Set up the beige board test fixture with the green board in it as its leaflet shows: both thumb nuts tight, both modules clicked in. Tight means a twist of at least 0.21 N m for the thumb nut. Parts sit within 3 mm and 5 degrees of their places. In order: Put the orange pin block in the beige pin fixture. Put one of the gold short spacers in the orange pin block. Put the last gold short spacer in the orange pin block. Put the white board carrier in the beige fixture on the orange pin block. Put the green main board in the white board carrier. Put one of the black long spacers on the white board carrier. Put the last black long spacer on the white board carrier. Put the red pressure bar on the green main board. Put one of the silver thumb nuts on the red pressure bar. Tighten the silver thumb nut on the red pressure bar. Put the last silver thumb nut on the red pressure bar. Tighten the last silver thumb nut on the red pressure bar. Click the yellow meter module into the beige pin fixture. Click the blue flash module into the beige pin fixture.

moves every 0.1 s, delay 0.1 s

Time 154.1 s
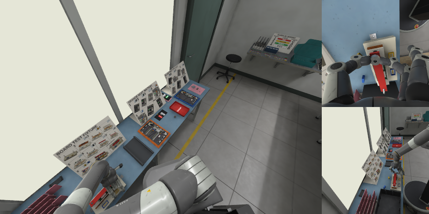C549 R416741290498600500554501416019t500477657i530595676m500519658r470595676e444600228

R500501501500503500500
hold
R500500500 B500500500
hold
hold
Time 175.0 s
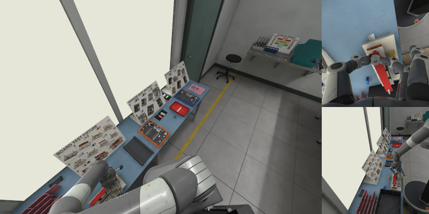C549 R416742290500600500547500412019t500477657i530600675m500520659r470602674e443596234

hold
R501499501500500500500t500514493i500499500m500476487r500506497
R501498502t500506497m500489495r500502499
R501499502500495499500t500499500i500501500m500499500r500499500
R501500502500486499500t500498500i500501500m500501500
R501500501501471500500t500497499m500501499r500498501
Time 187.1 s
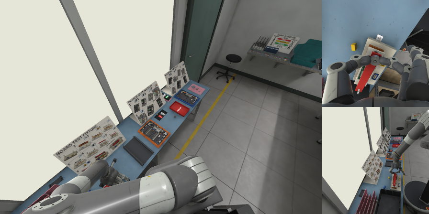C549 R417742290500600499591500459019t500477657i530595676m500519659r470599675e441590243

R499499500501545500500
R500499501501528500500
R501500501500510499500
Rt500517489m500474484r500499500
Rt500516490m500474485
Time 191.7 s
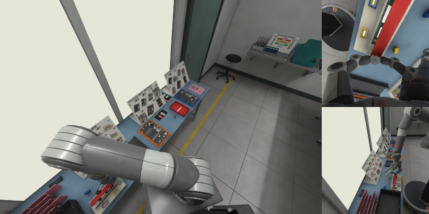C549 R417742290500600500405500532023t500476658i530624657m500522661r470624657e441577282

Rt500502496i500497503m500487493r500497503
Rt500509493i500493506m500477486r500493506
Rt500516490i500493506m500471481
Ri500492506m500472482r500492506
Rt500518491i500492506m500470481r500492506
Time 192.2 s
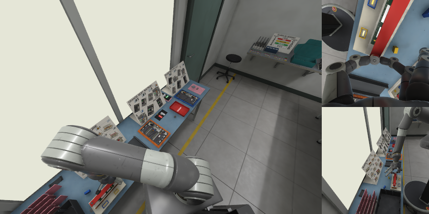C549 R416742290500600500406500533022t500475657i530618663m500520660r470618663e442577282

R502499499500503500500i500492506r500492506
R501499499500519499500i500492505r500492505
R501499499499537499500i500492505r500492505
R501499499499545499500i500492505m500470481r500493504
R500499499500546499500i500492504m500471482r500493504
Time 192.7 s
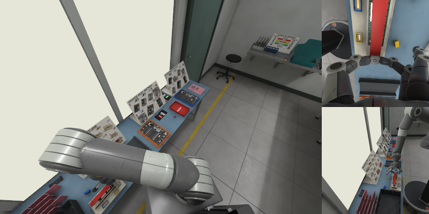C549 R417742290500600500425500566019t500477657i530606671m500519659r470606671e441577280

R500499499500547500500e498502479
R499499499500543500500i500496502r500495502
R499499500500526500500i500496502
Ri500496502r500497501
Rt500516491i500497501m500472482r500497501
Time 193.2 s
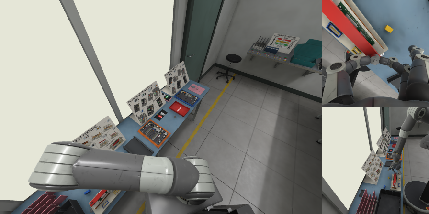C549 R417742290500600500485500599019t500477657i530597676m500519659r470598675e440578272

hold
R499499500500502500500
R499499500500512500500
R499499500500522500500
R499499500500526500500
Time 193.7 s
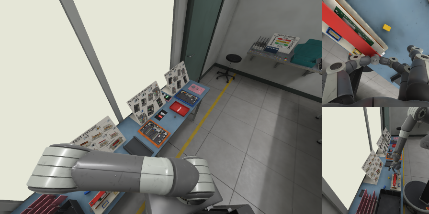C549 R417742290500600500498500600019t500477657i530595676m500519659r470595676e440579271

R498499500500527500500
R498499500500527500500
R498499500500527500500
R498499501500527500500
R498499501500528500500
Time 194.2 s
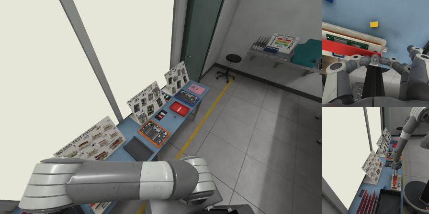C549 R417742290500600500549500587019t500477657i530595676m500519659r470595676e440580263

R498499501500528500500
R498499501500527500500
R498499501500527500500
R498499501500527500500
R498499502501527500500
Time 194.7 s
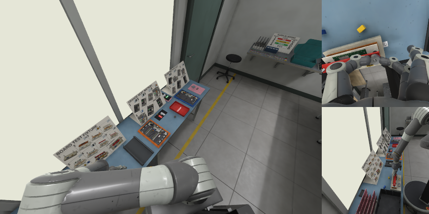C549 R417742290500600499587500550019t500477657i530595676m500519659r470595676e440583256

R498499502501528500500
R499499502500528500500
R499499502500528500500
R499499502500528500500
R499499502500528500500
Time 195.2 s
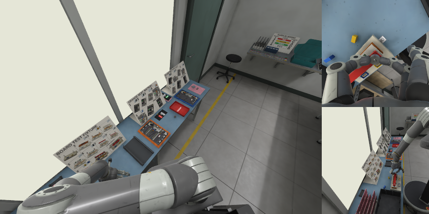C549 R417742290500600500600500498019t500477657i530595676m500519659r470595676e440586248

R499499502500527500500
R499499503500527500500e501507488
R499499503501528500500
R500499502501528500500
R500499502500528500500
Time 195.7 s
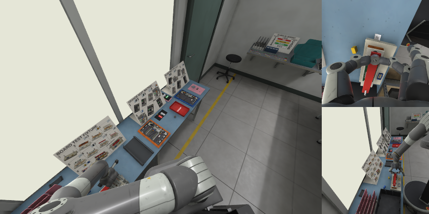C549 R417742290500600500585500448019t500477657i530595676m500519659r470595676e441591242

R500499502500528500500
R499499502500529500500
R499499501500527500500
R498499500500517501500
hold
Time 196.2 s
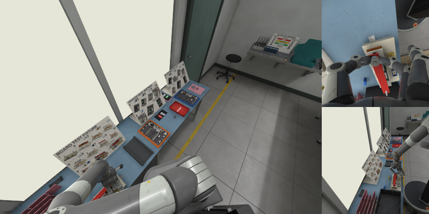C549 R417742290501600500550499414019t500477657i530595676m500519659r470595676e441593237

hold
hold
hold
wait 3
R500500500
hold
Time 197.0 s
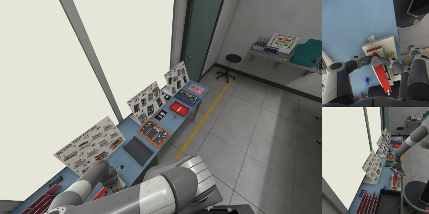C549 R418742290500600500548500412019t500477656i530595676m500519659r470595676e441593237

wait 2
R500500500
hold
Rt500516492m500474484
hold
Rt500513494m500478488
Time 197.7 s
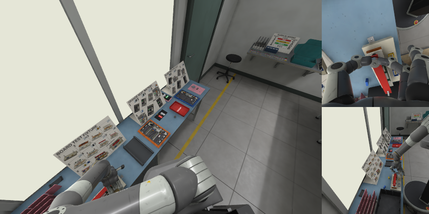C549 R418743291500600500548500412014t500479656i530595676m500515658r470595676e441593237

Rt500505498m500490496
Rt500500499m500499499
Rt500497499m500501499
Rt500496500m500502499
Rt500495500m500502500
Rt500489503i500513493m500511501r500513493
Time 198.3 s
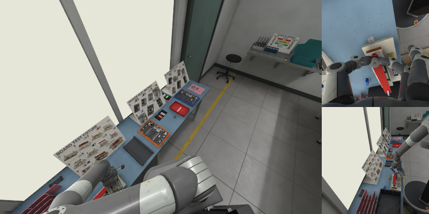C549 R418742291500600500548500412019t500477656i530595676m500518658r470595676e442593238

Rt500490502i500520489m500513501r500520489
Rt500494501i500520488m500511501r500520488
Rt500498501i500516489m500504501r500516489
Ri500511492r500510492
Rt500501500i500507494m500499500r500507494
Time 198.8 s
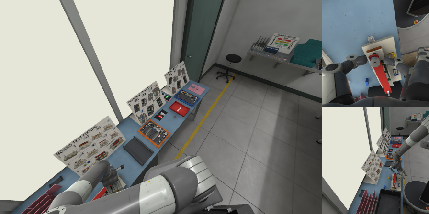C549 R418743290500600500548500412041t500467657i530617663m500531660r470617663e442593237

Rt500501500m500499500
R495498499500496500500i500502498
R490496498501490500500i500503497
R492497499501477499500
R498499499500464499500
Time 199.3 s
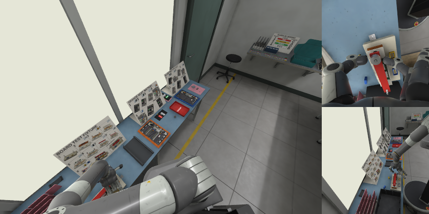C549 R416742290500600500555500416040t500468658i530622659m500530660r470624657e442593237

R500500500500459500500i500504496
R500500501500459500500
R500500500499459500500e498491516
R500500500499458500500
R500499501500458500500
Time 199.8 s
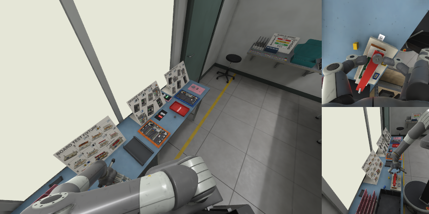C549 R415742290500600500597500478039t500468658i530622659m500530660r470624657e441588245

R501499500500461500500
R501500499500475500500
hold
R500500500
Rt500503500i500503498m500497500
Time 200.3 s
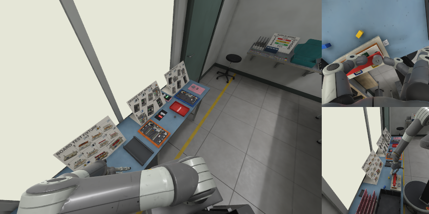C549 R415741290500600501594500533039t500468658i530622659m500530660r470624657e440584252

Rt500512500m500488500
Rm500488500
Rt500510500m500501500
Rt500498499i500499501m500494497r500499501
Rt500502496i500494505m500484491r500494505
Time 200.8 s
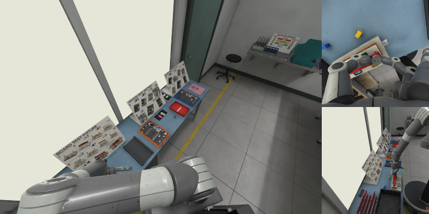C549 R415741290500600501595500532024t500478658i530624657m500525661r470624657e440584252

Rt500509492i500493506m500472484r500493506
Rt500512492i500492506m500470482r500492506
Rt500514493i500492506m500470483r500492506
Ri500492506r500492506
Ri500492505r500492505
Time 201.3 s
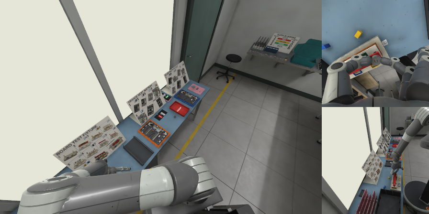C549 R416742290500600500595500532020t500479655i530615664m500522659r470615665e440584253

Ri500492505r500492505
Ri500492505r500492505
Ri500492505m500470482r500492505
Ri500492504r500492504
R497499499500500500500
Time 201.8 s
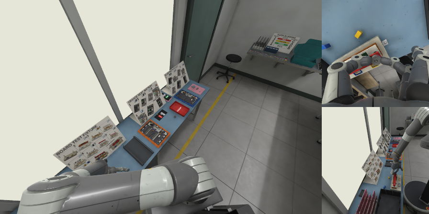C549 R416742290500600500595500532020t500479656i530603673m500522659r470603673e440584253

R497499499500508500500i500496502r500496502
R497499499500517500500i500497501r500497501
R497499499500521499500
R497499499500522499500
R497499499500515500500
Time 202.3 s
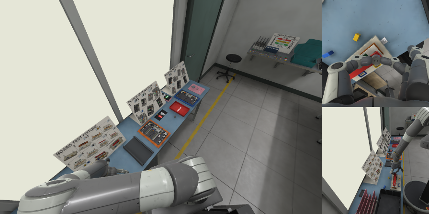C549 R416741290500600500599500511019t500480656i530595676m500522659r470595676e440585250

hold
hold
R496500499501512500500
R497500499501522500500
R497500498500524499500e501509484
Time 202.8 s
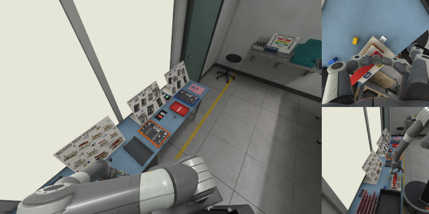C549 R416741290500600500600500493020t500479656i530595676m500523659r470595676e440586248

R496500497499523499500
R496500495500515500500
R495500495500506500500
hold
hold
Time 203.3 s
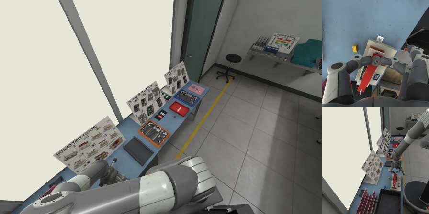C549 R416742291500600500594500465020t500479656i530595676m500522659r470595676e440588244

R499500499500500500500
hold
hold
hold
R500500500500500500500
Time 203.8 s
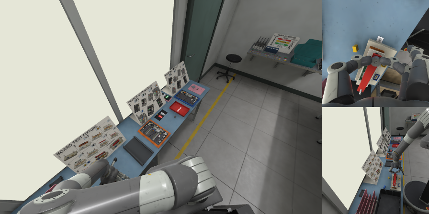C549 R417742292499600500594501466018t500479656i530595676m500521659r470595676e440588246

hold
hold
hold
R500500500500500500500
hold
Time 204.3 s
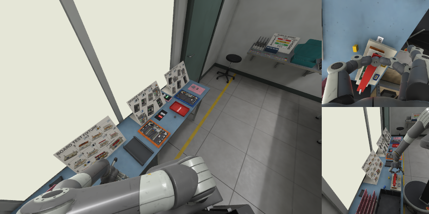C549 R417742292498600501594502466018t500479656i530595676m500520659r470595676e440587246

hold
hold
Rt500512493m500478487
R497500497500502498500t500505497m500491496
R494499494500503497500t500499500m500500501
R493499493t500498500m500501500
